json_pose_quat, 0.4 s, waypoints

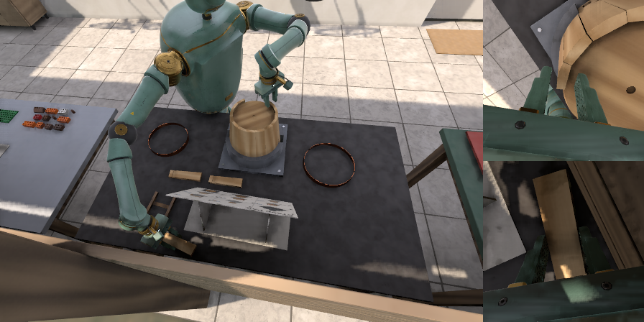R 469 -687 30, 48 13 -87, 27 -96 1, 39. L 452 -46 250, 3 12 -99, -23 -96 -12, 30. Base. Camera 846 -646 943, -38 37 -85, 77 64 -6
{"right": {"position": [0.469, -0.687, 0.030], "rotation": [0.032, -0.957, -0.132, -0.255], "gripper": 0.039}, "left": {"position": [0.452, -0.046, 0.250], "rotation": [0.061, -0.991, 0.118, -0.008], "gripper": 0.030}, "base": [0.000, 0.000, 0.000]}

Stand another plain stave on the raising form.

{"right": {"position": [0.358, -0.682, 0.098], "rotation": [0.076, -0.982, -0.019, -0.172], "gripper": 0.029}, "left": {"position": [0.460, -0.055, 0.281], "rotation": [0.056, -0.947, 0.313, -0.044]}}
